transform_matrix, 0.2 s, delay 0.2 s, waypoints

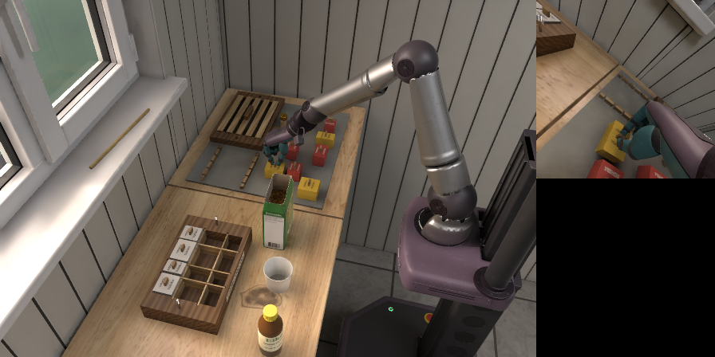R 566 -186 71, 0 0 -100, 100 4 0, 0, tips 15 37 125, 16 56 126, 6 43 74, -10 40 66, -21 39 59. Base. Camera 284 886 1052, 20 -70 -69, -96 -27 -1
matrix: -0.041 0.999 0.001 0.566 0.999 0.041 0.004 -0.186 0.004 0.001 -1.000 0.071; gripper: 0.000; thumb: 0.015 0.037 0.125; index: 0.016 0.056 0.126; middle: 0.006 0.043 0.074; ring: -0.010 0.040 0.066; little: -0.021 0.039 0.059
base: 0.000 0.000 0.000

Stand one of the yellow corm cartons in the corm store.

matrix: -0.042 0.999 0.000 0.566 0.999 0.042 0.004 -0.187 0.004 0.001 -1.000 0.078; thumb: 0.016 0.048 0.121; index: 0.018 0.043 0.122; middle: 0.006 0.043 0.071; ring: -0.010 0.040 0.063; little: -0.021 0.039 0.056
